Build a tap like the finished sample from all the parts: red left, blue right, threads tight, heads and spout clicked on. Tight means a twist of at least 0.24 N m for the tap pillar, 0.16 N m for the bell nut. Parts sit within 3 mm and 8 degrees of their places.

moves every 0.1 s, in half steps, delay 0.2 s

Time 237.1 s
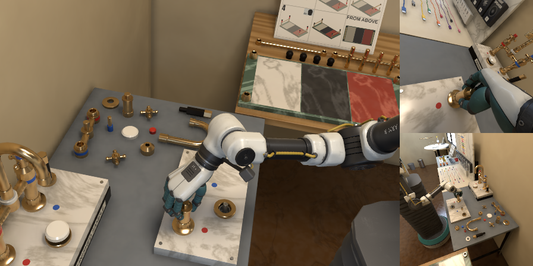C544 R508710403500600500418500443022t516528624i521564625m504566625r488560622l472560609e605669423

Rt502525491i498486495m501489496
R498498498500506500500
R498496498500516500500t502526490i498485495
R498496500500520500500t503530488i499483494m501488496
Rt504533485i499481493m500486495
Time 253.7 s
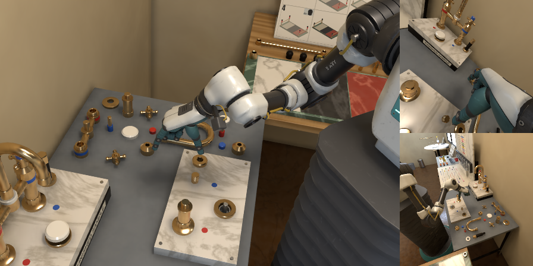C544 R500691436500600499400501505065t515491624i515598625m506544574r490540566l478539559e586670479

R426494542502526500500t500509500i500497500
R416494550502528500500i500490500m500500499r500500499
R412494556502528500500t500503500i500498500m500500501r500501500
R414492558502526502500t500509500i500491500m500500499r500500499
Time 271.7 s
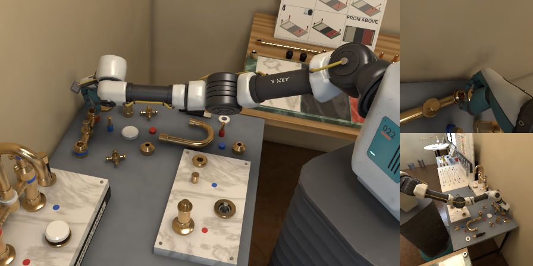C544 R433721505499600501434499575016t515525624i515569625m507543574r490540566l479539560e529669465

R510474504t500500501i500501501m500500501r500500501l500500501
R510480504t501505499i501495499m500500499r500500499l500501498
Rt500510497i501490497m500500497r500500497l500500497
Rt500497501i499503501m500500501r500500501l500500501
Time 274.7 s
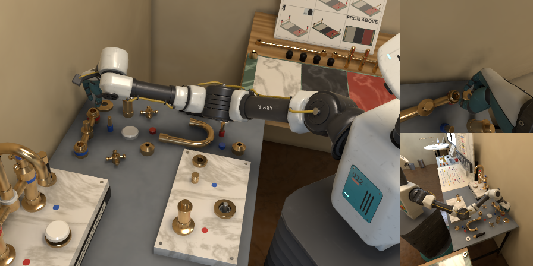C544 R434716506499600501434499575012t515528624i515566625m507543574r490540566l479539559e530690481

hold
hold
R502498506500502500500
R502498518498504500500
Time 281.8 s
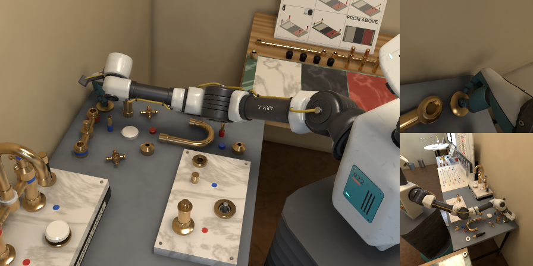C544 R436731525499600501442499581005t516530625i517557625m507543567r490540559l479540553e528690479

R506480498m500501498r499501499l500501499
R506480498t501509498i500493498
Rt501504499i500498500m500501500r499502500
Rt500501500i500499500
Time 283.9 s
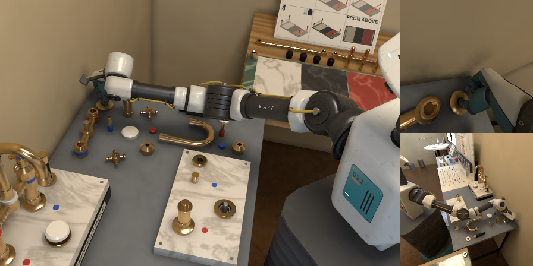C544 R436730526498600503442496581012t515527624i515566625m506543575r491540566l479539559e530690482

hold
R506496500
hold
hold
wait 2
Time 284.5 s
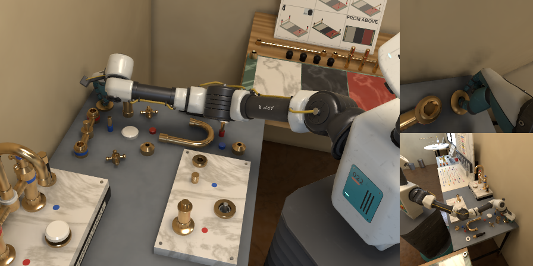C544 R436731526498600503442496581012t515527624i515566625m506543575r491540566l479539559e531690482

R508494502
R514494506500504500500
R520494510
R522496514500506500500
R524496518500508500500
R526496520500508500500t499500500
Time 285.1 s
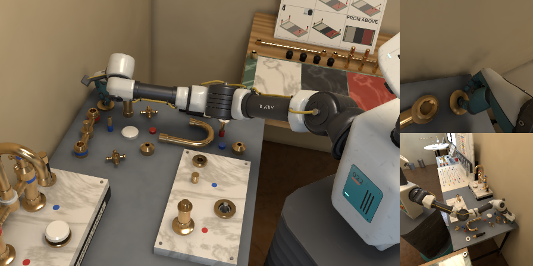C544 R438731527498600503444496582012t516527624i515566625m506543575r491540566l479539559e532690484

R526496518500508500500
R528496518500508500500
R528498516500510500500t499501500
R528498516500510500500
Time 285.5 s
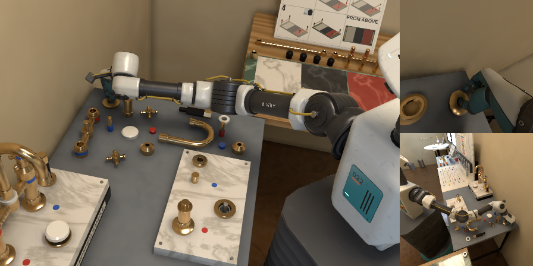C544 R442731531498600503448496585013t515527624i515566625m506543575r491540566l479539559e536689488

R528498514500512500500
R528498512500514500500
R528498512500514500500
R528498512500514500500t498499501
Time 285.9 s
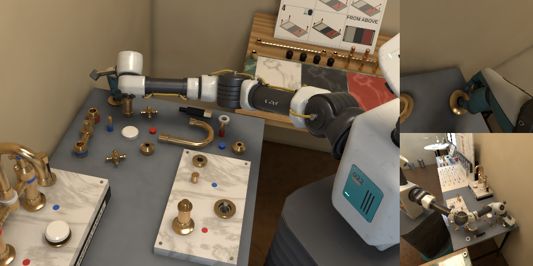C544 R446731534498600503454496589011t516528624i515566625m506543575r491540566l479539559e539686493

R530498510500516500500
R532498510500516500500
R532498508500516500500t497498500
R530498508500514500500
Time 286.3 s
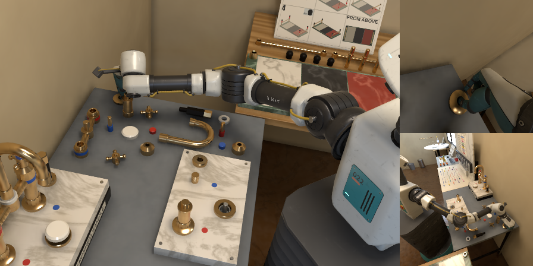C544 R450731537498600503463496593011t516529625i515566625m506543575r491540566l479539559e542683496

R526498506500512500500t496498500
R520498506500508498500t496498500
R516498502
R510498500500502500500
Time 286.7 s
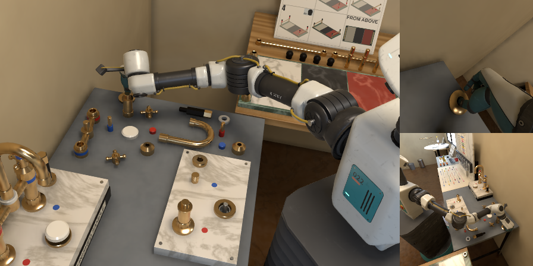C544 R455731539498600504473496596012t516528625i515566625m506543575r491540566l479539559e545677501

hold
hold
hold
Rt498498499
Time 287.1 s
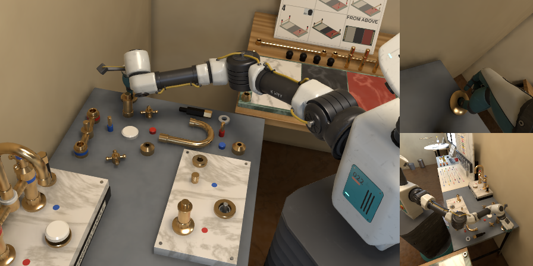C544 R456731539499600503475497597012t514527624i515566625m506543575r491540566l479539559e545675501

hold
Rt499498500
Rt499499500
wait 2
R506496500t500499501
R506496502498500500500
R506496504494500498500
R506498506490500496500
R504498506488500496500t500501500
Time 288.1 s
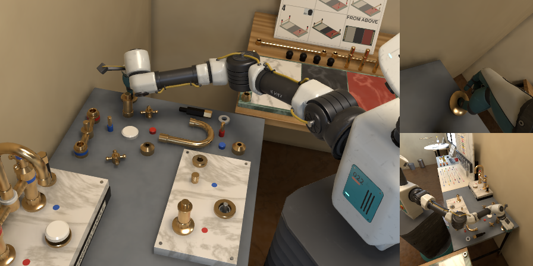C544 R456731539499600503475497597013t514527624i515566625m506543575r491540566l479539559e545675501

R504500506486500498500
R506500506488500498500
R506500506488500498500t500503499
R504500502492500498500
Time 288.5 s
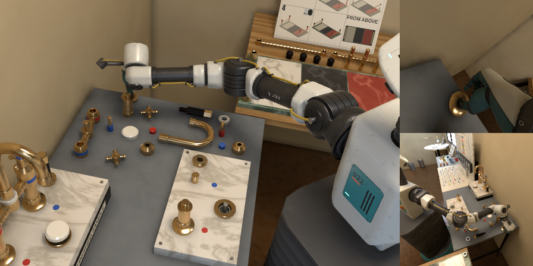C544 R456732541502600493475507597014t515525625i515566625m506543575r491540566l479539559e543679499

R504498500496500498500t500504499
hold
R506496500500500500500
hold
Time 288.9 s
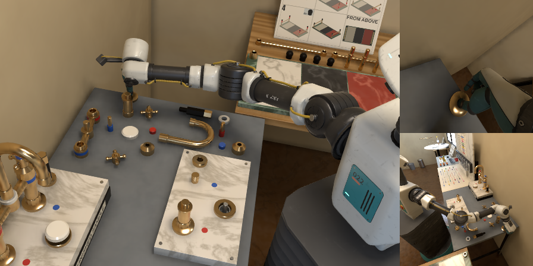C544 R456732541503599488475513596013t515526624i515566625m506543575r491540566l479539559e540681496

Rt500504500
hold
hold
Rt500503499
hold
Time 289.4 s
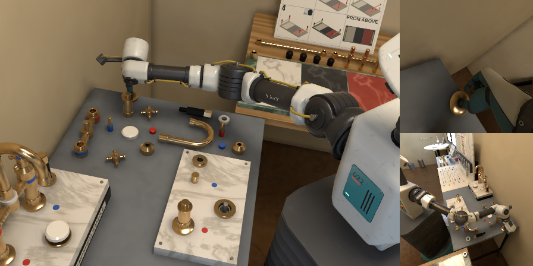C544 R456732541503599488475513596012t515528625i515566625m506543575r491540566l479539559e539681495

hold
hold
Rt500505500i500495500
Rt500504500
Rt500504500i500494500
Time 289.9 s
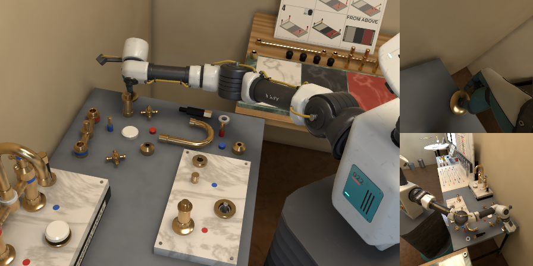C544 R456732541503599488475513596011t515529624i515566625m506543575r491540566l479539559e539681495

Ri501494500
Rt500500499i501494500
Rt500502500i500498500
Rt501507498i501495498m500500499r500500499
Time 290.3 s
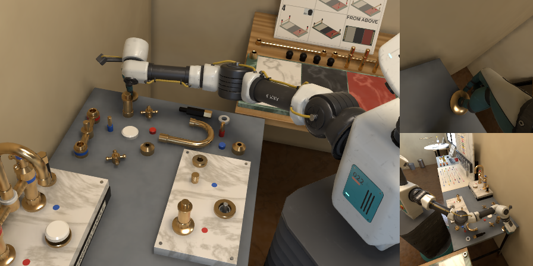C544 R456732541503599488475513596006t515530625i516559626m506543575r491540566l479539559e539681495

Rt501513497i501491496m500500497r500500497l500500498
Rt501515495i502488495
Rt501514496m500500497r499500497l501500497
Rm500500497r499500497l501501497
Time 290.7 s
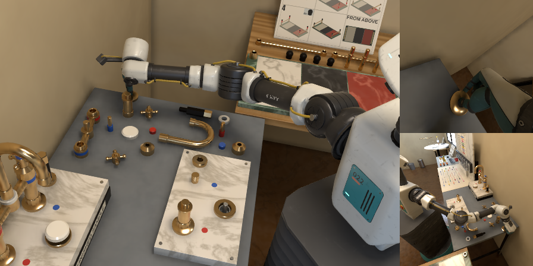C544 R456732541503599488475513596005t515531624i516558625m506543574r491540565l479539559e539681495

Rm500500497
Rm500500497r500500497l500500498
Rm500500497r500501497l500500498
hold
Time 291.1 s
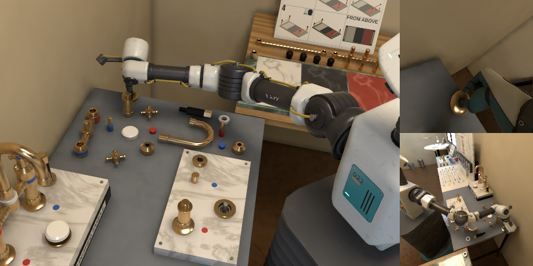C544 R456732541503599488475513596004t515531624i516557625m506544570r490541561l479540555e539681495

Rm500500497r500501497l500501498
R504494498
R504490498t502514496m500500497r500501498l500501498
R504486496
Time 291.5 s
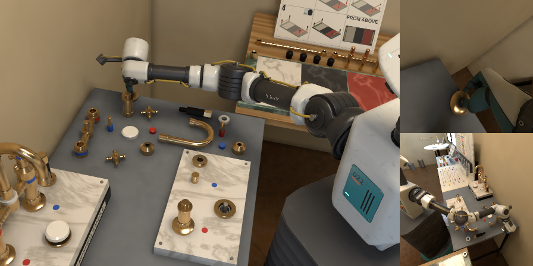C544 R456732541503599488475513596005t515531624i516557625m506544566r490541558l479540553e539681495

R506482496
R506484496m500501498r500501499l500501499
hold
hold
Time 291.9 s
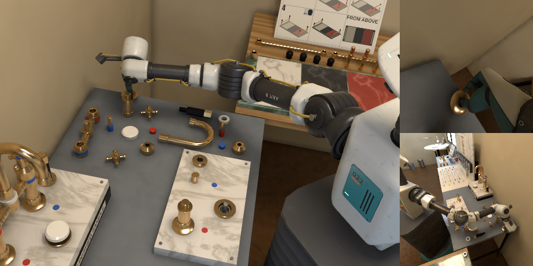C544 R456731541503599488475513596004t515532624i516558625m506544564r490542556l478541551e540680496

hold
R506492496500498500500
R504490494500496500500
R502484488500492500500
R498482482500490502500
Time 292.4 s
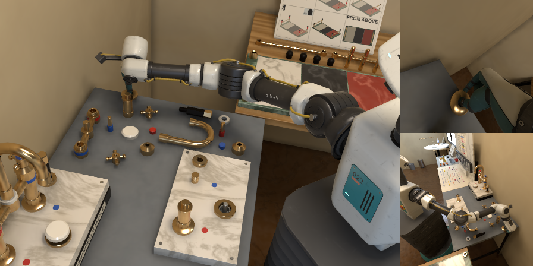C544 R456730541504599488475513596005t515532624i516558625m506545563r490543556l478542551e540680496

R498476478500486502500
R498476476500484500500
R498474476500484500500
R498480478498488500500
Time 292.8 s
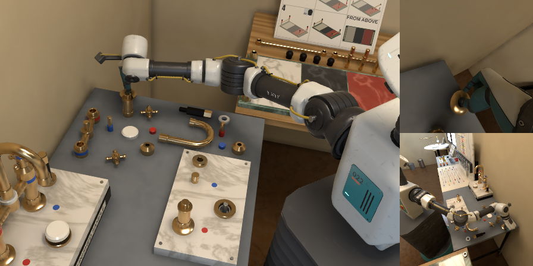C544 R455728538504599488469512594005t515532624i516558625m506545563r490543556l478542551e541676499

R500484484498492500500
R502488488498494500500
hold
hold
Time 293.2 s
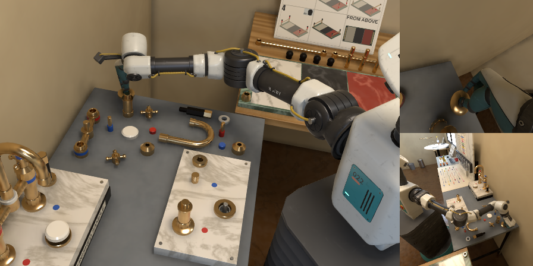C544 R453725535505599489461513591005t515532624i516558625m506545563r490543556l478542551e542672500

hold
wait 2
R508494498
hold
hold
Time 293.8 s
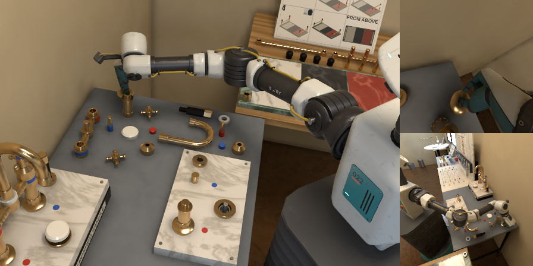C544 R453724534506599488459513590005t515532624i516558625m506545563r490543556l478542551e543671501

R508494500
hold
hold
R508494498
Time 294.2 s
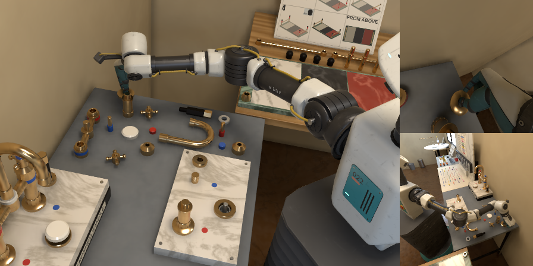C544 R453724534506599488459513590005t515532624i516558625m506545563r490543556l478542551e543670501

R508486498e504488504
R508472498500500502500e502490500
R508458498e500498490
R508444498e498498484
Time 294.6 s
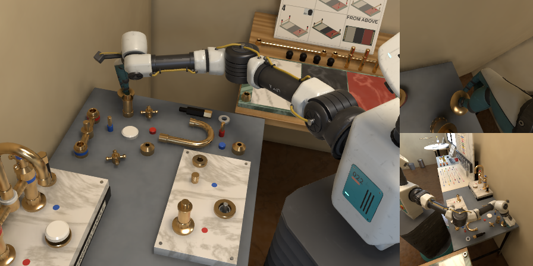C544 R453723534506599488459513590005t515532624i516558625m506545563r490543556l478542551e543669502

R508440496e496490484
R508448496e494486486
R506454498e494486484
R506462498e492488482
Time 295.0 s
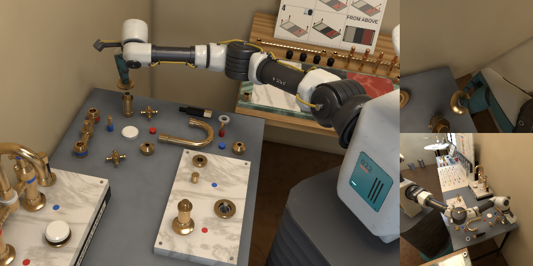C544 R453712534505599488459513590005t515532624i516558625m506545563r490543556l478542551e543666500

R506458498e492482482
R506456498e492476482
R506450496e492472482
R506452496e492470482
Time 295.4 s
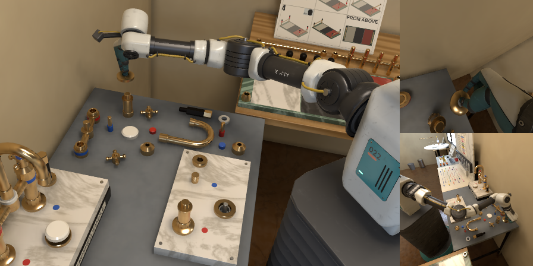C544 R453706534505599488459513590005t515532624i516558625m506545563r490543556l478542551e542662498

R506454498e492468482
R504452498e490466482
R506454498e492464484
R504452498e492462484
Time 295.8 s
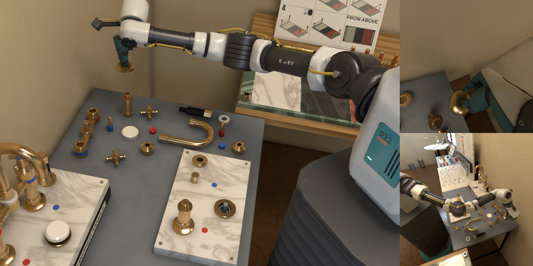C544 R453697534505599488459513590005t515532624i516558625m506545563r490543556l478542551e541656495

R506456496e492462484
R506464496e492464484
R506476498502500500500e494476486
R506490498
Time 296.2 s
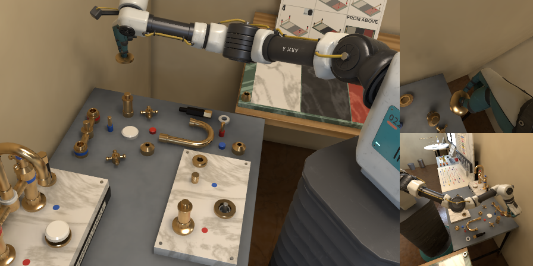C544 R453688534505599488459513590005t515532624i516558625m506545563r490543556l478542551e540648493

hold
hold
hold
R504492498
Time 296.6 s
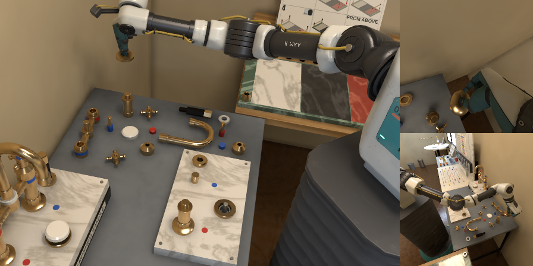C544 R454687534505599489459512590005t515532624i516558625m506545563r490543556l478542551e540645492

hold
R502498490500498500500
R498502480500494500500
R490512462500490500500
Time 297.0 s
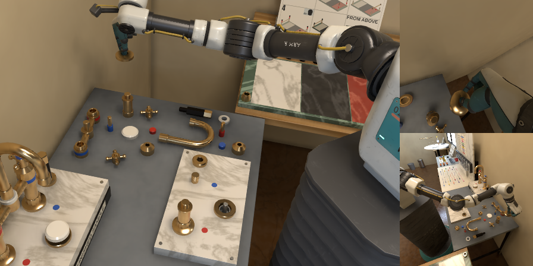C544 R453687534505599489459512590005t515532624i516558625m506545563r490543556l478542551e540645492

R484520448500486500500
R478526432500480500500
R476526424500478500500
R478530416500478500500
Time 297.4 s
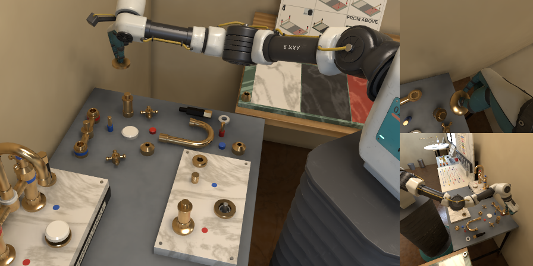C544 R450690526506599489452513587005t515532624i516558625m506545563r490543556l478542551e539648490

R484532412498478500500
R494532412498480500500t503513496i502489496
R506528414500480500500
R518526414500482502500
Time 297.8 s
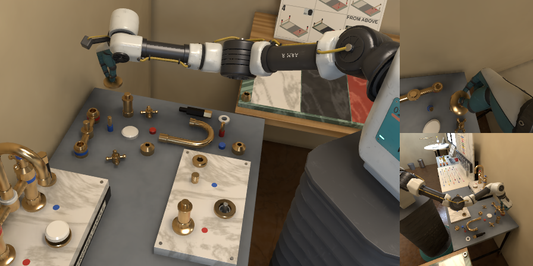C544 R446697510508599490439513578005t515532624i516558625m506545563r490543556l478542551e538655483

R526524414500484502500
R530522414498486500500
R530518412498488498500
R534516412498486500500
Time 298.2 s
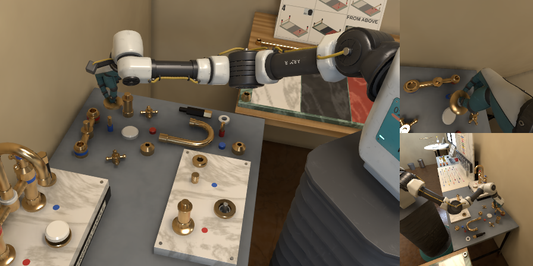C544 R448703495508599492431512572004t516532624i516558625m506545563r490543556l478542551e543662483

R540516416500486500500
R548512422500486500500
R556504430500486498500
R560500432498484498500
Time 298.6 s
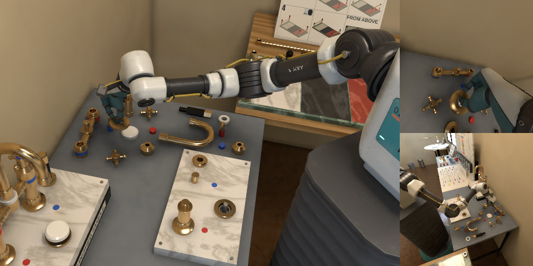C544 R455707478509599492425512565004t516532624i516558625m506545563r490543556l478542551e549668481

R562496434498484500500
R568498432498484500500
R572498434500486498500
R574502438500488498500
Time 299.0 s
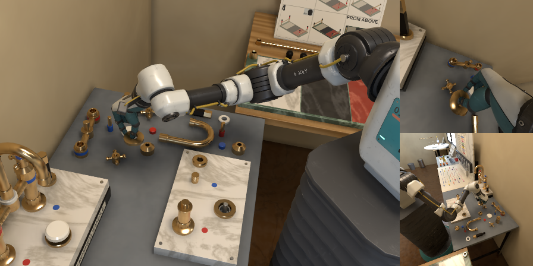C544 R468708463510599493418512556004t516532624i516558625m506545563r490543556l478542551e557672483

R574506444500488500500
R582510452
R588510462500494498500t500513496
R592510468
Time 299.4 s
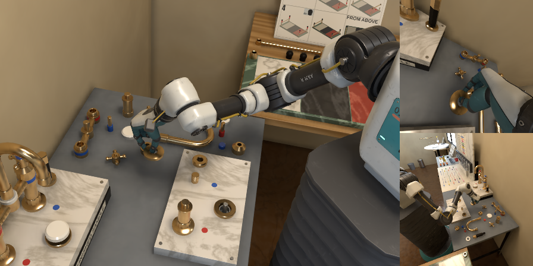C544 R482709451510599494413512549004t516532624i516558625m506545563r490543556l478542551e566678483

R590510470
R582510474
R572508478
R552506486
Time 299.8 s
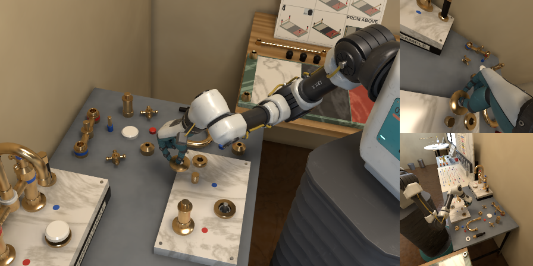C544 R500712445511599494413512547004t515532624i516558625m506545563r490543556l478542551e579684481

R534504490
R516500494
hold
hold
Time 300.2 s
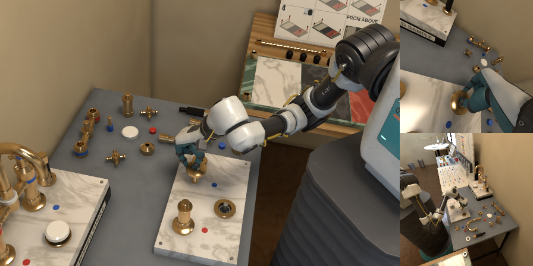C544 R510713443511599494413512547004t515532624i516558625m506545563r490543556l478542551e590688476

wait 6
R498500496
R494500494
R494500494
hold
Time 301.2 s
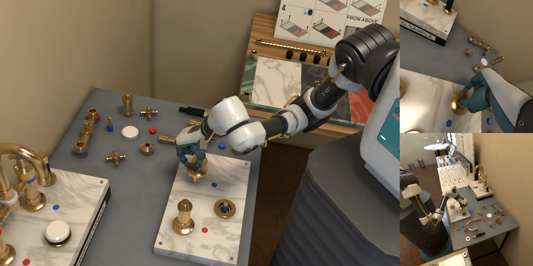C544 R510714443511599494413513547004t515532624i516558625m506545563r490543556l478542551e591688476

hold
hold
R502500496
hold
R500504496500500502500
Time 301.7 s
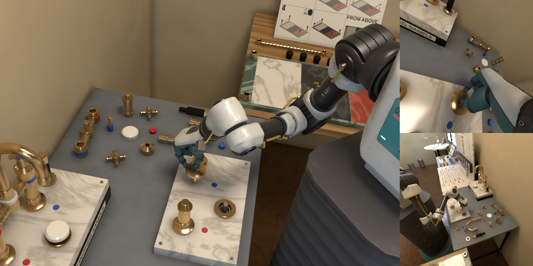C544 R509714443511599494413513547004t515532624i516558625m506545563r490543556l478542551e591688475

R500508498
R500510498502500504500
R498508498
R498504496
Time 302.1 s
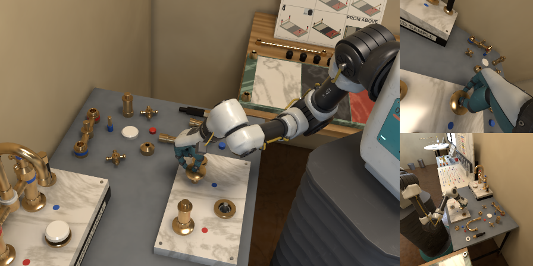C544 R509715443511599494413512547004t515532624i516558625m506545563r490543556l478542551e592689474

R500502498500500502500
R500500498
hold
hold
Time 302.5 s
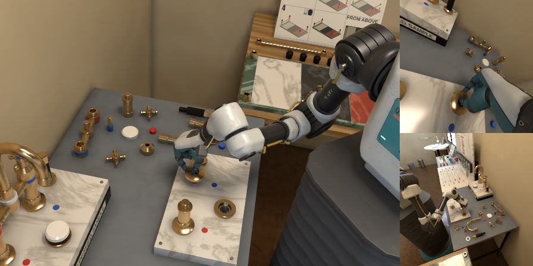C544 R509717443509599495412510547004t515532624i516558625m506545563r490543556l478542551e594690473

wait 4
R502498498
hold
R502498500
hold
R502498498
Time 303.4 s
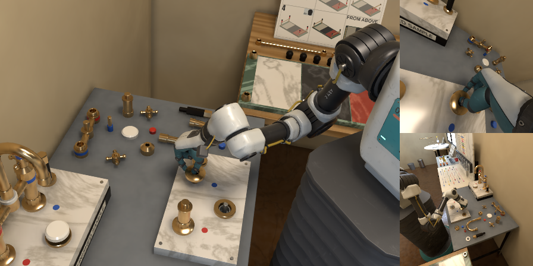C544 R509717443508600495412510547004t515532624i516558625m506545563r490543556l478542551e594689473

R500500496
hold
hold
hold
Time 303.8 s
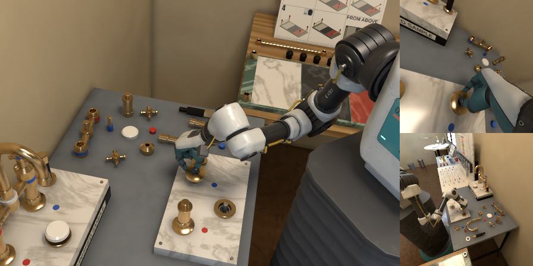C544 R509717443508600495412510547004t515532624i516558625m506545563r490543556l478542551e594689473

Rt503512497i502488496
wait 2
Rt501506498i500494498
Rt499500500i499500500
Rt500498500i500502500
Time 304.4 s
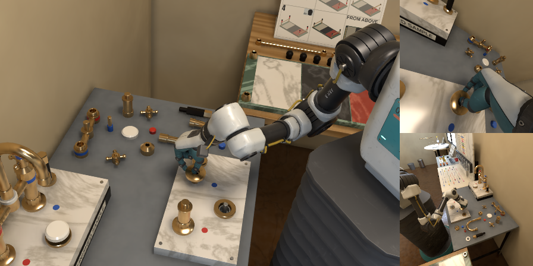C544 R509717443508600495412510547004t515532624i516558625m506545563r490543556l478542551e594689473

Rt500496500i500503500
hold
hold
Rt500497500
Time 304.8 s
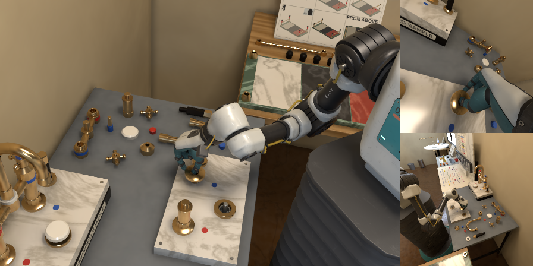C544 R509717443508600495412510547006t515532624i516561626m506545563r490543556l478542551e594689473

hold
hold
Rt500498501
Rt500498501
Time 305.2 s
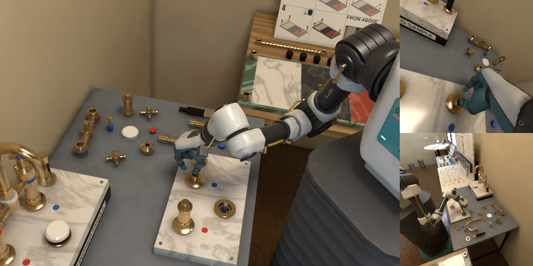C544 R509718443508600495412510547009t515529623i516562626m506545563r490543556l478542551e594689473

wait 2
Rt500497501
R502490498e500490502
R502474498t500497500e500474500
R500454496t500500499i500502500m500500502r500499502l500499501e500458502
R500442496t500502500m500499505r500499504l500499503e496450504
R500444498i499502500m500497506l501498506e496450504
